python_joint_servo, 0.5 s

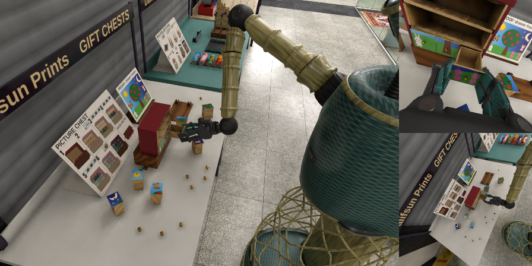R joints 117 45 15 134 -3 79 141, 655 -344 110, 88 -21 -42, -22 -97 1, 58. Torso joints 707. Base. Camera 621 647 987, -3 -75 -66, -100 0 5
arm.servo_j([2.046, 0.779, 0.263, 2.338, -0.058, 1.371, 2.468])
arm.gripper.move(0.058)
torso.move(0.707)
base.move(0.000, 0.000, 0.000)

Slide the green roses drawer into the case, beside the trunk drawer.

arm.servo_j([2.047, 0.777, 0.270, 2.317, -0.051, 1.350, 2.465])
arm.gripper.move(0.049)
